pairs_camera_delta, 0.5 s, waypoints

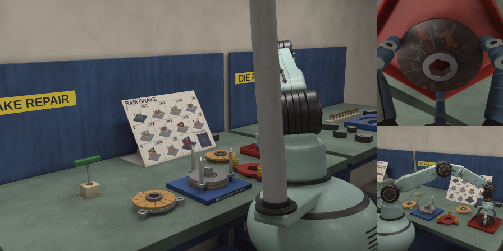R 366 80 1675, 4 98 21, -83 -9 55, 125, tips 0 -71 148, 61 34 148, -60 35 148. Base. Camera 491, -3 -98 -21

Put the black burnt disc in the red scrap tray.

position x=+2 y=+27 z=+5 rotation rx=+0.1 ry=+0.0 rz=+0.0 grip=-15 thumb thumb_x=+0 thumb_y=+38 thumb_z=+0 index index_x=-51 index_y=-30 index_z=-6 middle middle_x=+52 middle_y=-28 middle_z=-6 | base forward=+0 left=+0 turn_left=+0.0
